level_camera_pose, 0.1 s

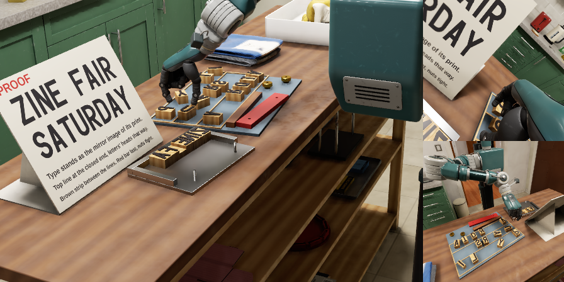R -97 584 1528, 0 100 -1, -93 0 38, 30, tips 15 16 124, 15 78 125, 6 43 74, -9 41 65, -21 39 60. Base. Camera 664, -2 41 91, 100 5 0
R476646632500600499407500538030t500500500i500500500m500500500r500500500l500500500 B500500500

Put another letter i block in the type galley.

R479646645500600500405500532030
